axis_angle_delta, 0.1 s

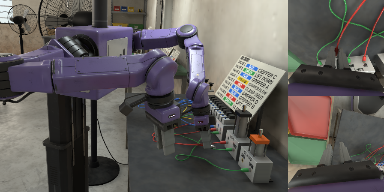R 427 -360 213, 14 14 -98, -70 72 0, 23. L 516 -19 76, 29 0 -96, 2 100 0, 11. Base. Camera 554 -974 541, -29 91 -30, 95 32 5

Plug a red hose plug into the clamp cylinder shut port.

right position: 0.0 0.0 0.0
left position: 0.6 -0.3 0.0; rotation: 0.00 0.00 1.00 2.5; gripper: 0.0
base: 0.0 0.0 0.0
